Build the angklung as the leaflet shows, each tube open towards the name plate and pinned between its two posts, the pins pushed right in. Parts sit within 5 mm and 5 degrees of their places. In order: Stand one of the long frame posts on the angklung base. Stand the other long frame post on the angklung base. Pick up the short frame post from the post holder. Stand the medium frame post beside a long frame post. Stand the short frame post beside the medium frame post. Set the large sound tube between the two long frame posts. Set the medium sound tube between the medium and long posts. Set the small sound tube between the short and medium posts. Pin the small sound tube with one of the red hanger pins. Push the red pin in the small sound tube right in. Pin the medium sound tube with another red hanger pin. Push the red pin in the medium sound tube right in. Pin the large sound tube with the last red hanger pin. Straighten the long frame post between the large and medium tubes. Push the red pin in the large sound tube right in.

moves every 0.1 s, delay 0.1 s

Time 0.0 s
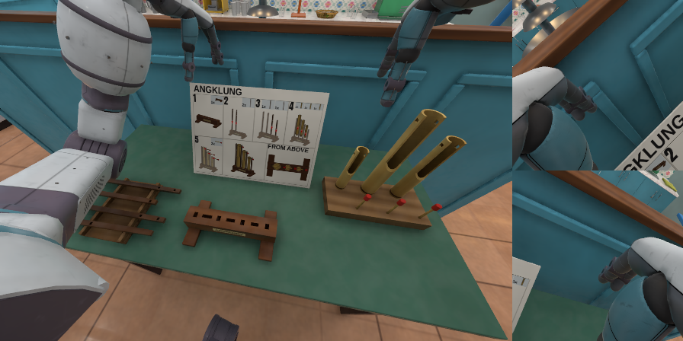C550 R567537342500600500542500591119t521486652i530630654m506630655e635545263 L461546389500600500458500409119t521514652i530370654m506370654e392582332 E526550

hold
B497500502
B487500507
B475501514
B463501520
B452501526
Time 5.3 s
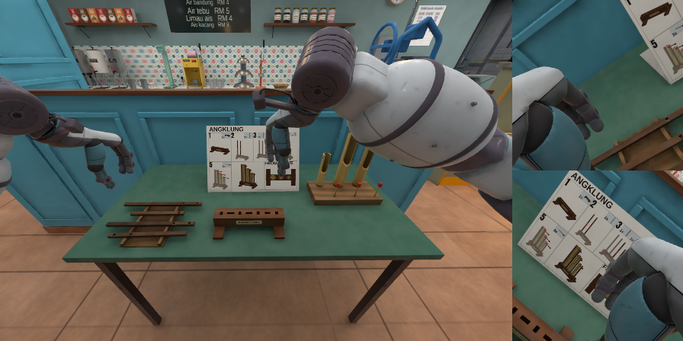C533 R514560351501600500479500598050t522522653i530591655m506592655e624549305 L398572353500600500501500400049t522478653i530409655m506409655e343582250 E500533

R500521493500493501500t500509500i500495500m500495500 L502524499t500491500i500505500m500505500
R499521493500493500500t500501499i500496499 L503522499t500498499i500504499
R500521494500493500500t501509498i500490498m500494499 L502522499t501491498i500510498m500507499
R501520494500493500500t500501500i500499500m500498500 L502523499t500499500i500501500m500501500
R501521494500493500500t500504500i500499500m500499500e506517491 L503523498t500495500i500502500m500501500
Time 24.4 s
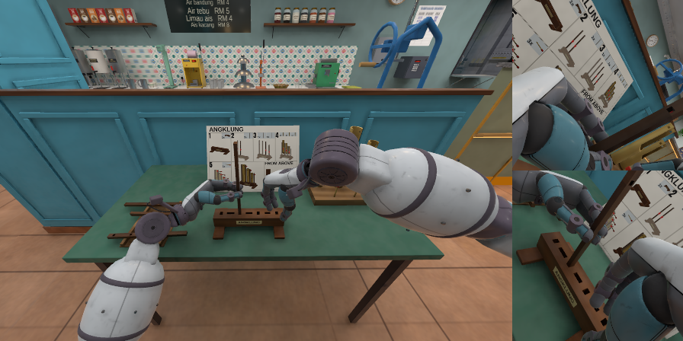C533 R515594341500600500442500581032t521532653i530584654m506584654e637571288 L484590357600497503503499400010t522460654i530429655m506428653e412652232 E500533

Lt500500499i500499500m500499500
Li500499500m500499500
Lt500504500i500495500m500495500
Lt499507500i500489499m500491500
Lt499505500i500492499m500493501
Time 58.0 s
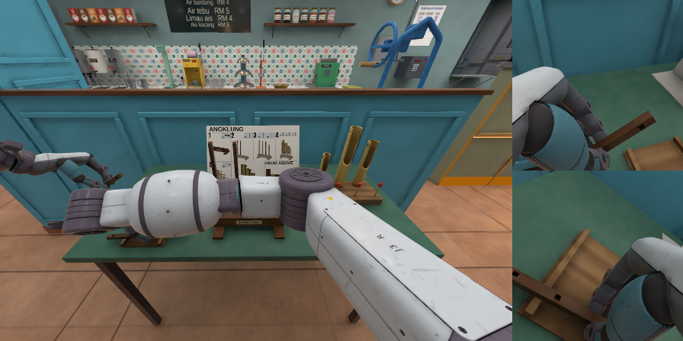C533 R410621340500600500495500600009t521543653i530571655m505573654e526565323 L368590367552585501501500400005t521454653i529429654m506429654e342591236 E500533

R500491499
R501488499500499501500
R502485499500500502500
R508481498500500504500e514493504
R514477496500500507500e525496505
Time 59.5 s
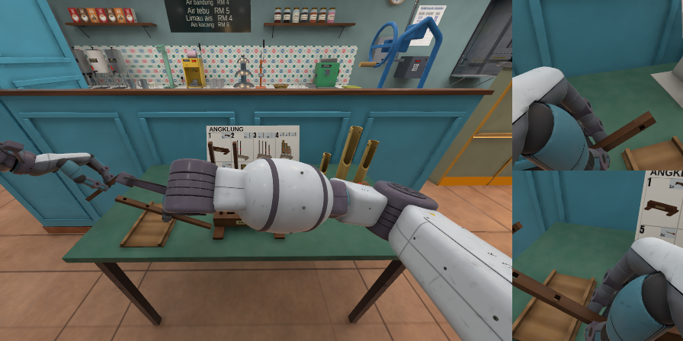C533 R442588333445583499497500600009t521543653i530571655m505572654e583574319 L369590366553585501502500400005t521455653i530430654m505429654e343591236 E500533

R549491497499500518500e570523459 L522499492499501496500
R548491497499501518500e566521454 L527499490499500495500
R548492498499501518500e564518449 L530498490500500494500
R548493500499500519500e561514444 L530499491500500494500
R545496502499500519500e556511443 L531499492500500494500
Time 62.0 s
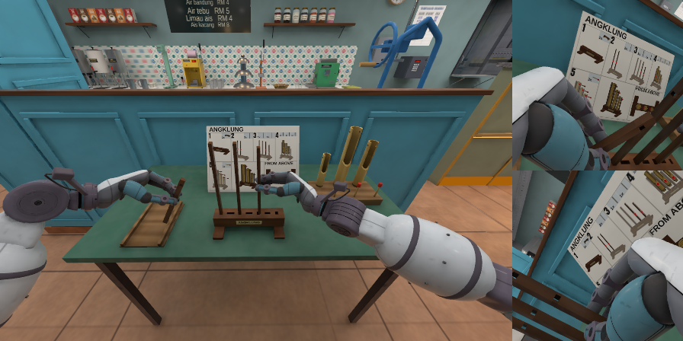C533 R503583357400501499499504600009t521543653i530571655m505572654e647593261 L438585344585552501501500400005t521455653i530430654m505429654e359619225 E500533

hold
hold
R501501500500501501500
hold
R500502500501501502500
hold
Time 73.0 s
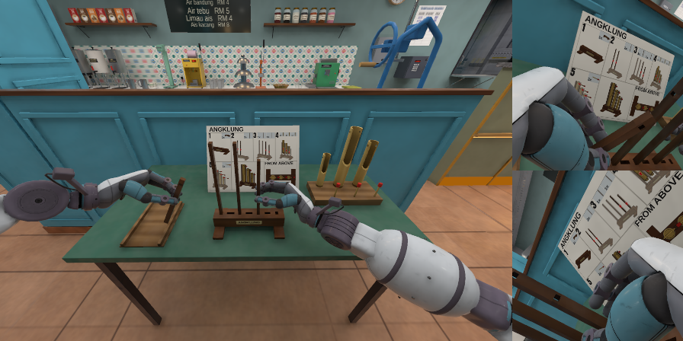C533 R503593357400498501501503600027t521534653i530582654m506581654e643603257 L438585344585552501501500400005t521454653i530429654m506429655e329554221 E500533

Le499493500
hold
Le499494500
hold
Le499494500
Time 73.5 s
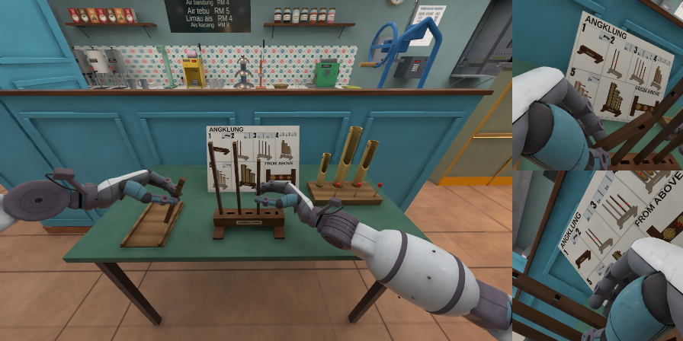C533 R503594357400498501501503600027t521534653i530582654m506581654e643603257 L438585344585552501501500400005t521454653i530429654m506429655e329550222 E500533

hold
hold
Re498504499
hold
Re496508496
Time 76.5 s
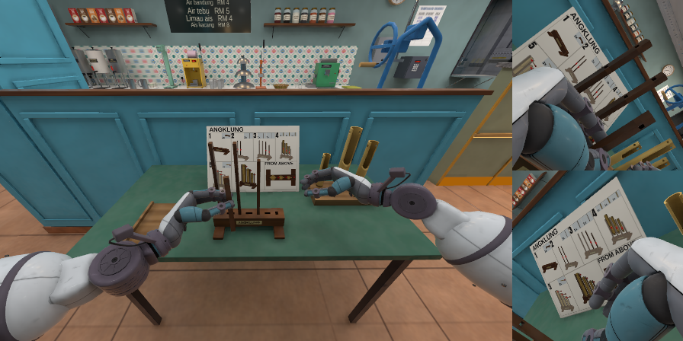C533 R543585357407536500500501600027t521535653i530582654m506581654e657593239 L481581336596499528528501404004t522455653i530429654m506430654e337572242 E500533

R539487499500499485500 L535501499500482500500
R535488499500499487500 L534500500500482500500
R528491499500499489500 L533500502500482500500
R520494500500500493500 L533499502500482500500e561550544
R512496500500500496500 L531499503500482500500e566547541
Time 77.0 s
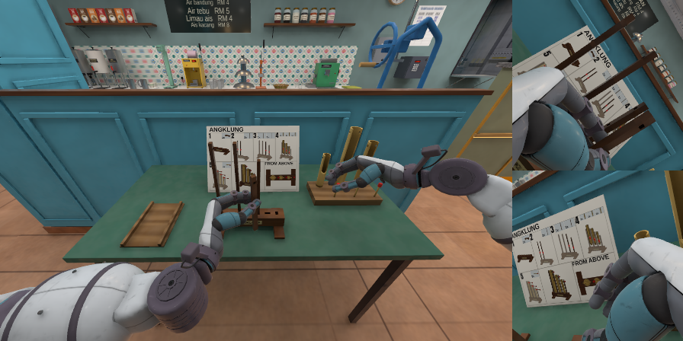C533 R562580357418557499499500600027t521535653i530582654m506581654e665576235 L498582337581500558558500419004t522455653i530429654m506430654e357595265 E500533

R505498500 L526498504501482500500e566543533
L521499504501482500500e565538525
R500500500 L518499505501481499500
L517500505501481499500m501506498e566536511
L517500505500481499500e567539501
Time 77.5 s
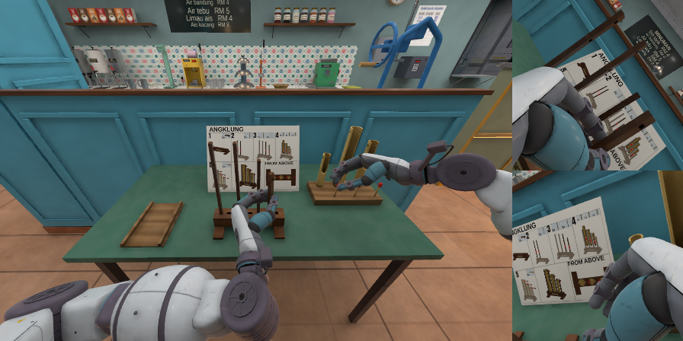C533 R564579357419559499499501600027t521535653i530582654m506581654e666574234 L509581340558500581581501442004t522455653i530429654m506430654e391616282 E500533

L517500506500481499500e568537495
L517500507501481499500e567532492
L515500509501481500500e564527490
L512499511500482500500e560522488
L509499513500482499500e555517488
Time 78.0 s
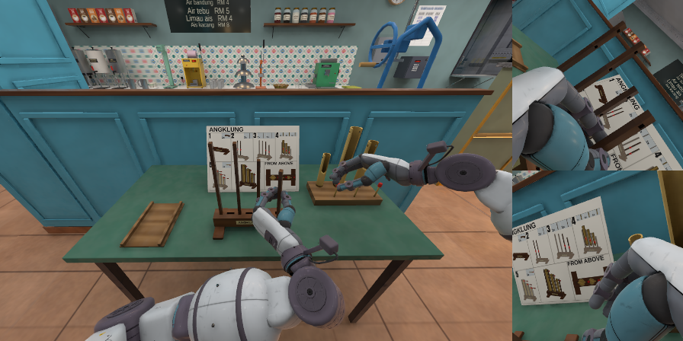C533 R564580357419559499499501600027t521535653i530582654m506581654e665574234 L516582344528501596596501472004t522455653i530429654m506430654e426634280 E500533

L505500514500482499500e551513488
L503501514499483500500e545510488
L502502514499487500500e536507490
L501503513500491500500e526504492
L500503510500494500500e516504493
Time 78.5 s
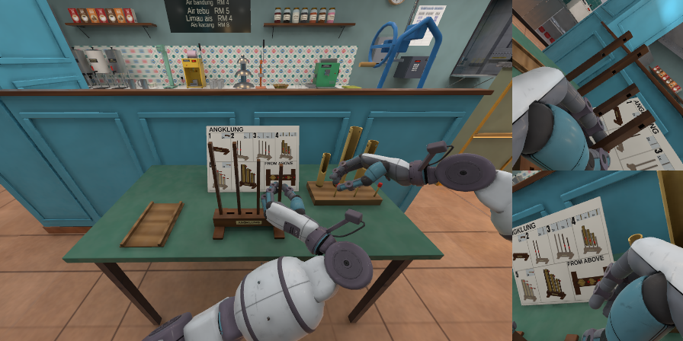C533 R564580357419559499499500600027t521535653i530582654m506581654e665574234 L517582352500503600600500500004t522455653i530429654m506430654e452640274 E500533

L500503507e510504492
L500503505e507506490
L500502503e505506490
L500501501e503503494
hold
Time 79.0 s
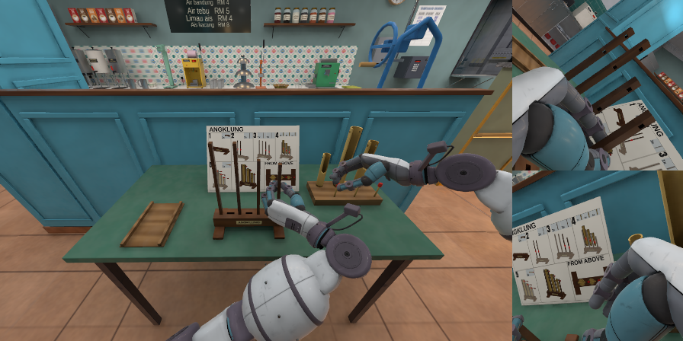C533 R564579357419558499499500600027t521535653i530582654m506581654e666574234 L517584355496503600600500504004t522455653i530429654m506430654e458643270 E500533

L500500500
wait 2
L500500500
L500501500500499501500
L501502501
L501501501500499502500
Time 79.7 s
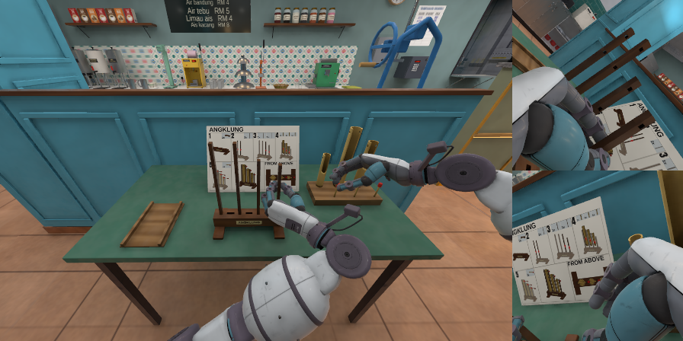C533 R564580357419558499499500600027t521535653i530582654m506581654e666574234 L517584355495503600600501505004t522455653i530429654m506430654e458643269 E500533

L501501501
L500502500500500501500
L500502500500500501500
L500501500500499501500
hold
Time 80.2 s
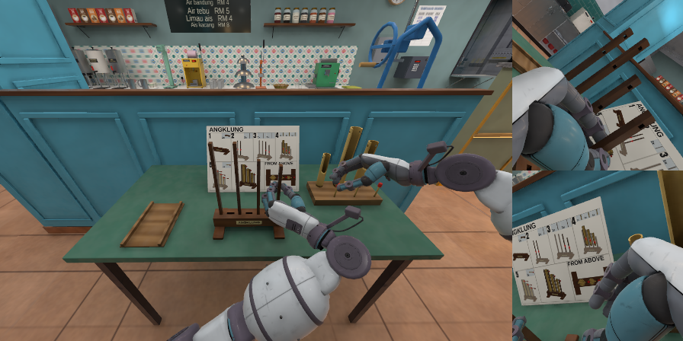C533 R564580357419558499499500600027t521535653i530582654m506581654e666574234 L518585356494503600600503506004t522455653i530429654m506430654e458643269 E500533

hold
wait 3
L500501499
L500502499
L500502500
L500501501
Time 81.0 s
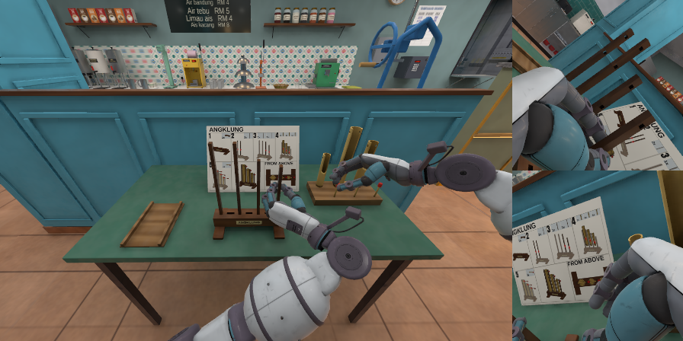C533 R564580357419558499499500600027t521535653i530582654m506581654e666574234 L518585355494503600600503506004t522455653i530429654m506430654e458643269 E500533

L500502501
L500502501
L500503500
L500504500
L500505500
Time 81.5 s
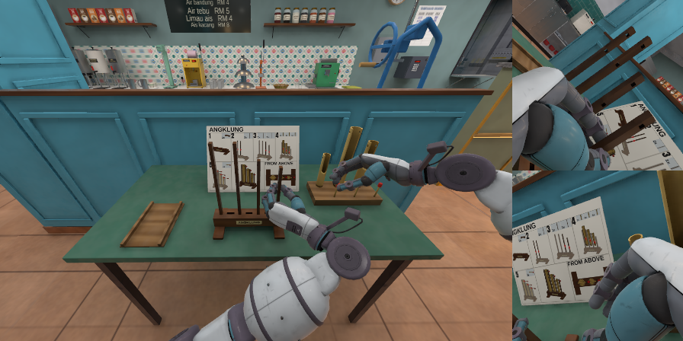C533 R564580357419558499499500600027t521535653i530582654m506581654e666574234 L518587356494503600600503506004t522455653i530429654m506430654e458643269 E500533

L500505500
L500506499
L500506499e502505491
L500505500e502505491
L500505501
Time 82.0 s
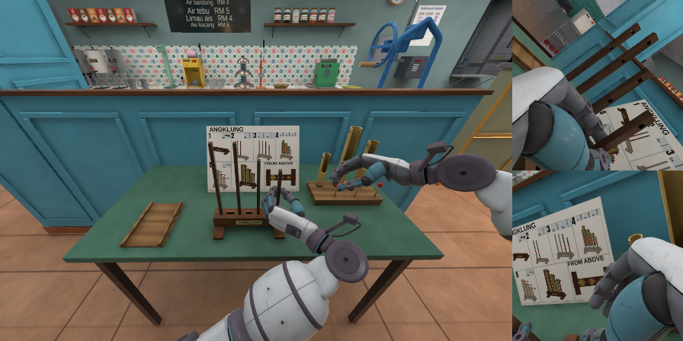C533 R564580357419558499499500600027t521535653i530582654m506581654e666574234 L518590355494503600600503506004t522455653i530429654m506430654e458645266 E500533

L500506501
L500507501
L500507500
L500506500
L500505500e500504494
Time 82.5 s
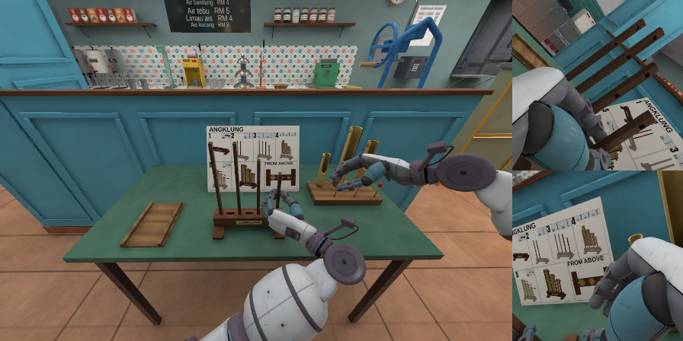C533 R564580357419558499499500600027t521535653i530582654m506581654e666574234 L518593356494503600600503506004t522455653i530429654m506430654e458646264 E500533

L500504499e503505491
L500503499e502504492
L500502500
L500503500
hold
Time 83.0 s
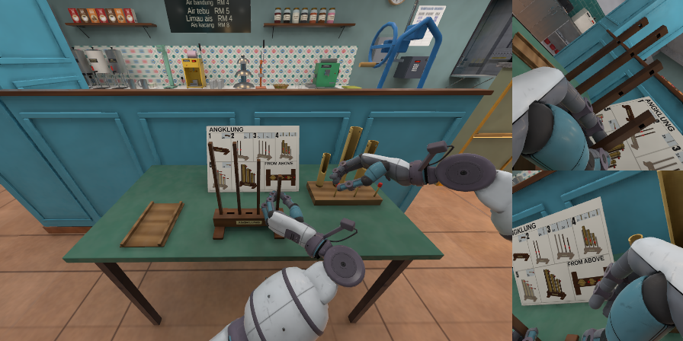C533 R564579357419558499499500600027t521535653i530582654m506581654e666574234 L518595356494502600600503506004t522455653i530429654m506430654e459647261 E500533

L500500500
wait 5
Lt501488496i500508497m500505498
Lt500496499i500503499m500502499
Lt500501500i500499500m500499500
hold
Li500499500m500499500
Lt500501500i500499500m500499500
Lt500503500i500497500m500497500
Lt500506500i500494500m500494500
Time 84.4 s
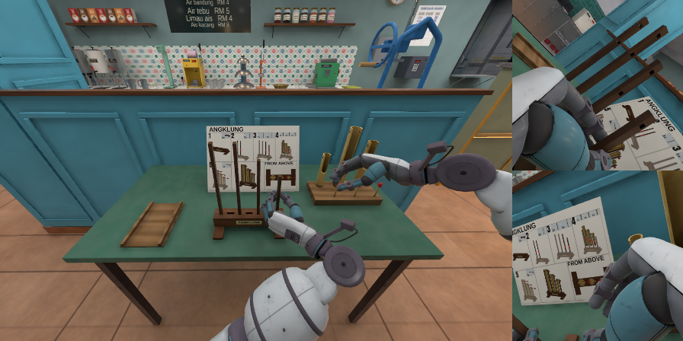C533 R564579357419558499499500600027t521535653i530582654m506581654e666574234 L518595356494503600600503506009t522457653i530427654m506428655e459647261 E500533

Li500495500
Lt499503500i500497500
hold
hold
hold
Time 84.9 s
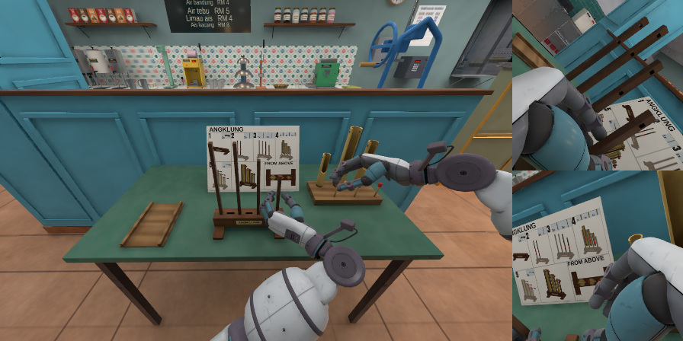C533 R564579357419558499499500600027t521535653i530582654m506581654e666574234 L518595356494503600600503506020t521462653i530422654m506422655e459647261 E500533

Rt500498501i500504502m500499499
Rt500486503i498517504m500487490 Lm499500500
Rt500470502i495529502m501474468
Rt501464500i494539498m502477455
Rt500466497i493529496m502489454
Rt500478496i496519495m501498471
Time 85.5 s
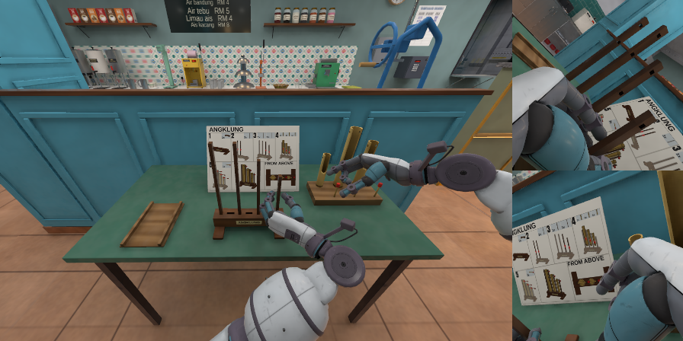C533 R564579357419558499499500600063t522503655i525618656m508555615e666574234 L518595356494503600600503506020t521462653i530422654m505422655e459647261 E500533

Rm501499486
Rt500495499m500499494
hold
Rm500500499
hold
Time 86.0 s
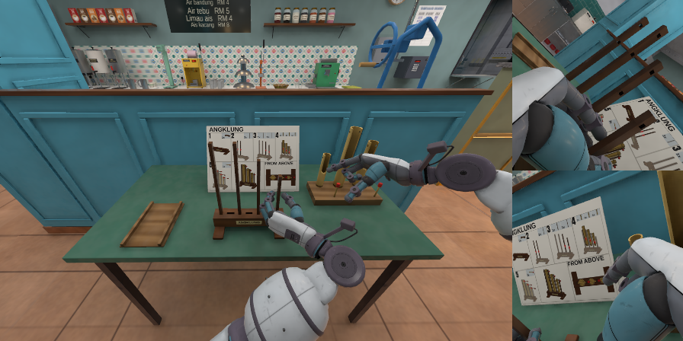C533 R564579357419558499499500600086t521486652i522630652m508554593e666574234 L518595356494503600600503506020t521462653i530422654m505422655e459647261 E500533

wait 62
R500499500t500505501i500489502 L500500498
R501497501500500499500t500509501i500486502 L500500495
R503494502500500497500t500512502i500484502 L500499490
R504492502500500496500t500512501i500488501 L499498486
R504488502500500494500i500489500 L499497483501501500500
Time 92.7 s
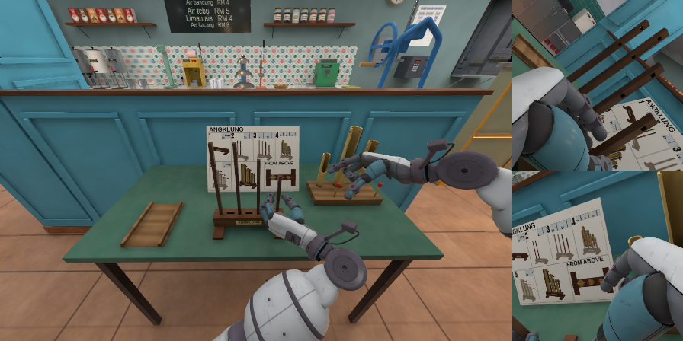C533 R565578357420560499499501600072t522493653i522616654m509554593e665573235 L518594353494503600600503506020t521462653i530422654m505422655e459648259 E500533

R505485503500500493500i500489500 L499497483501503500500
R506482505500500492500t499502498i499489500 L498498485502506499500e491508484
R506481506500500491500t499505499i499489500 L496498488503508498500e488511477
R507480505500500490500t500508500i500489500 L493497491505512498500e476509480
R508479505500500489500t500510500i501489500 L491497492506515498500e461505488
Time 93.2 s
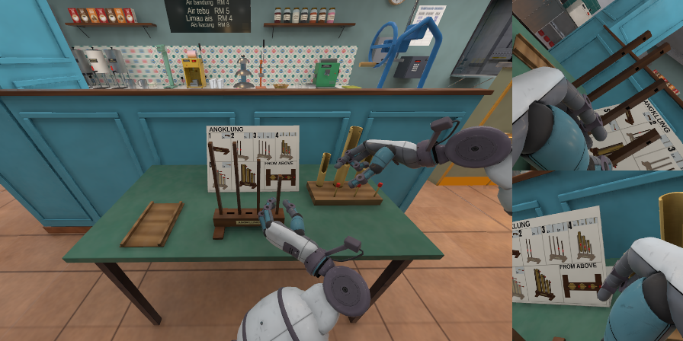C533 R568570360429570499499501600052t521504653i521599655m509554593e665571241 L517593345502500600600502498020t521462653i530422654m505422655e455652252 E500533

R507480506500500489500t500511500i501489500 L490497492507516498500e453502493
R507481507500500489500t500511500i501489500 L490497493507516497500e451499495
R509481507500500489500t500511500i501489500 L490497494506517497500
R509479507500500490500t500511500i500494500 L490497493506517498500
R509478506500500490500t500511500i501494500 L490497493506517498500
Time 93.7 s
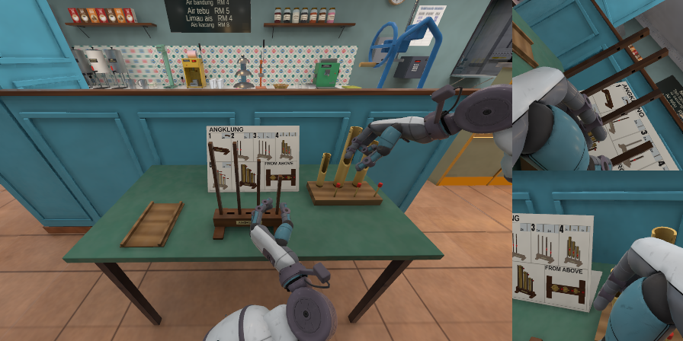C533 R573560363444583499499501600029t521520653i523582655m509554593e662567251 L513591341531488594595499469020t521462653i530422654m505422655e431653247 E500533

R508478506500499489500t500511500 L491497494506517497500
R507480506500500489500t500511500 L490498495505517497500e447484500
R507481507500500490500 L489499496505517498500e445480500
R507481507500500490500t501503499i501495499m500500499 L485498497504517499500e442475499
R508481508500500489500t500501500i500499500m500501500 L480497497502517500500e438469498
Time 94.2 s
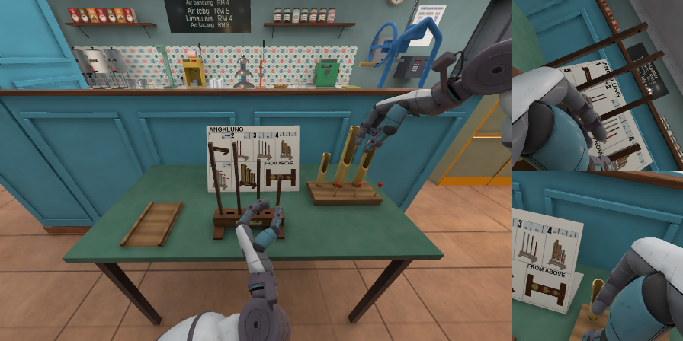C533 R579549366460592499499500600010t521535653i524576655m509554593e658563262 L509589337557477579581499441020t521462653i530422654m505422655e403645245 E500533

R507484510500500490500t500503500m500501500 L477498497501518501500e435462496
R507487513500500490500t500504499i500498499m500500499 L475499498500518501500e434457494
R508490516500500490500t501511497i501491497m500499496 L474499499499518502500
R508492519500500491500t500502500i500502500m500499500 L474499500499518502500
R507494520500500492500t500502500i500499500m500500501 L474498500500518502500
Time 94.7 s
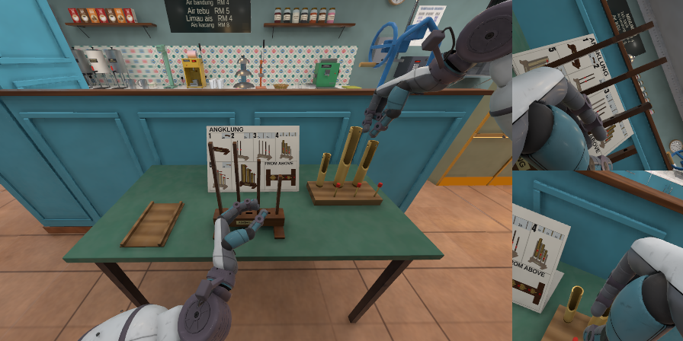C533 R584542373478597499499501600002t522541652i524571654m509555591e653557273 L499588334580477556558501418020t521462653i530422654m505422655e370625242 E500533

R507495521501500492500t500504499i500497499m500500498 L474498500500518502500
R508496523501500492500t501510497i502490497 L474499500499518503500
R509497524500500492500t499497501i499505501m500500501 L475499501499517503500
R508498523500500493500 L474498501499516503500
R506499521501500494500 L473497502499515505500
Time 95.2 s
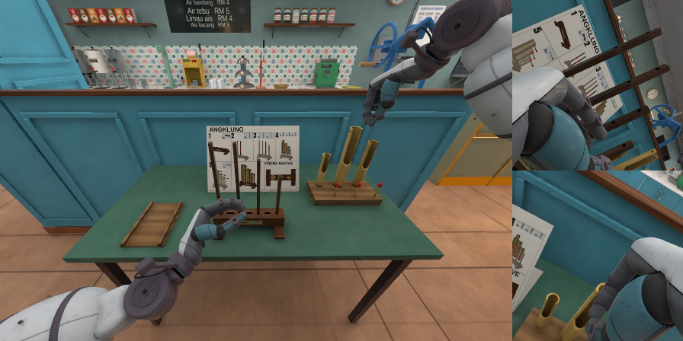C533 R589539385492600499499501600000t522548651i525567652m509554589e646553283 L486587333594480527528501404020t521462653i530422654m505422655e347601234 E500533

R505500520501500496500t500497501 L473497505499512509500
R504501519501500497500 L472497507499508512500
R503503518501500497500e493494509 L471497509499505514500
R502503517 L472497510499503516500
R501502514 L475496509499502516500
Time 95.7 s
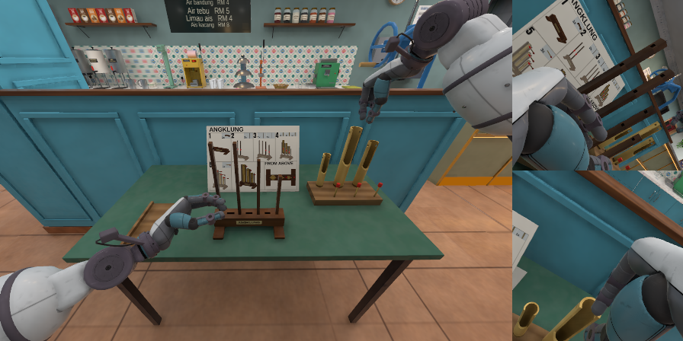C533 R592539396499600499499501600004t521540653i524575654m509554593e641550289 L472586334600498508508501400020t521462653i530422654m505422655e338586225 E500533

R500504512 L476496508499502515500
R500504511 L476496508500501514500
R499503512 L474496508500501515500e492462496
R499503514 L472495508499502518500e494473492
R499504513 L471496508498502518500
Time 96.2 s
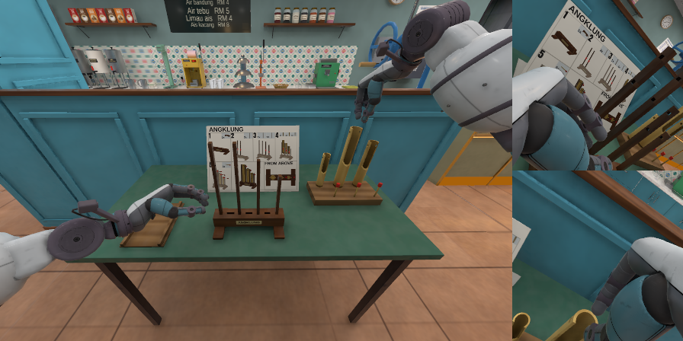C533 R592541403499600500499500600004t521540653i524575654m509554593e637550293 L458585338597525505505502400020t521462653i530422654m505422655e330559227 E500533

R500504511 L473496508499502517500
R500503509 L477496507500502516500
R500502507 L483498506500501513500
R500501504 L489498504500501508500
R500500503 L494498502500500505500
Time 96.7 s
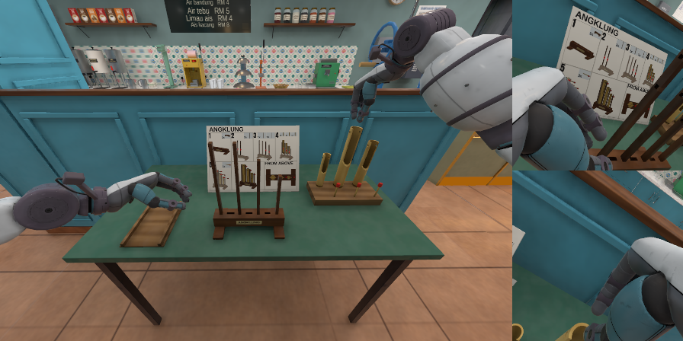C533 R591542408499600500499500600004t521540653i524575654m509554593e634550296 L445585342585553501501500400020t521462653i530422654m505422655e329552224 E500533

hold
R501500500 L500500500
L500501500
hold
R500501500
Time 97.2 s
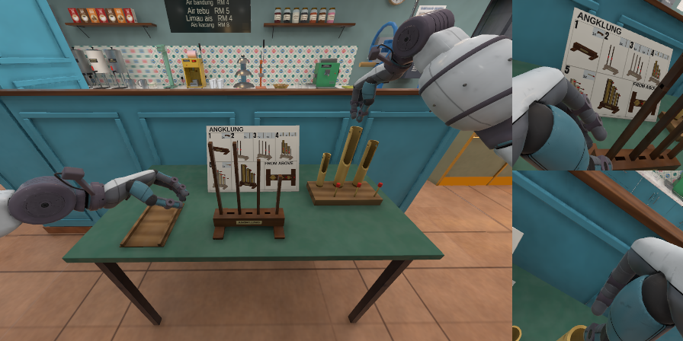C533 R592543409500600500499500600004t521540653i524575654m509554593e634550296 L443585342583556501501500400020t521462653i530422654m505422655e329551224 E500533

R500502500
R500503501
R501505501
R502508500
R502509501
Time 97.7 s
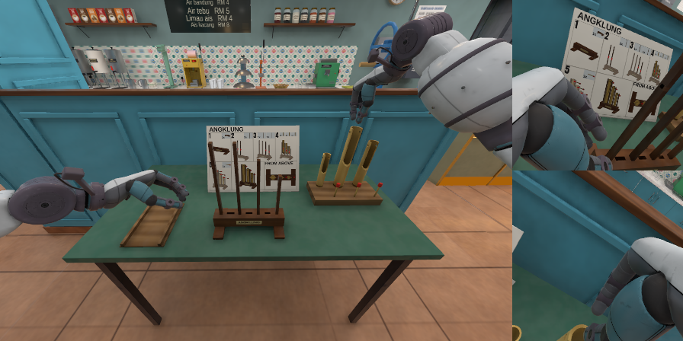C533 R592544409500600500499500600004t521540653i524575654m509554593e634550296 L443585342583556501501500400020t521462653i530422654m505422655e329551224 E500533

R501510501500499500500
R500510501
R500511501
R500511500
R500511500
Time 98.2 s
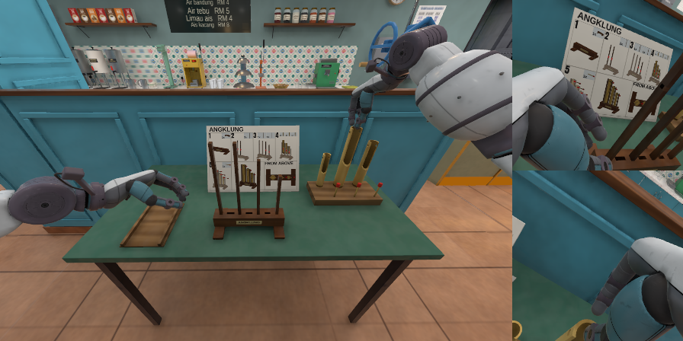C533 R592550410500600500498500600004t521540653i524575654m509554593e635553295 L443585342583556501501500400020t521462653i530422654m505422655e329551224 E500533

R500509500
R500507500
R500505500
R501503500
hold
